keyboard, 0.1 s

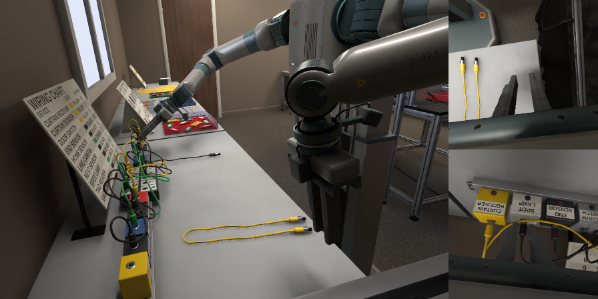R -383 355 1127, -75 63 -21, 27 -1 -96, 22. L 164 320 401, 16 99 5, 26 0 -96, 24. Base. Camera 447, -2 36 93, 100 6 0

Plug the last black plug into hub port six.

R> d8 r10 w2 l2
